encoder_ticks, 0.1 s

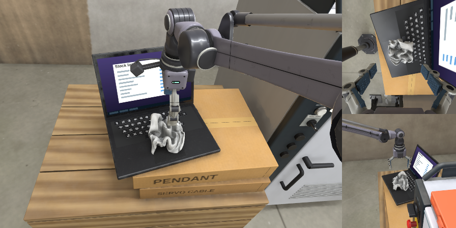R joints 32 36 113 0 90 -77, 466 -293 943, 0 0 -100, 70 -71 0, 106. Camera 223 57 1368, 39 -57 -72, -77 -63 9
2414,2461,3330,2049,3073,1172,106

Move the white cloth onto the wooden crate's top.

2414,2462,3332,2049,3073,1173,106
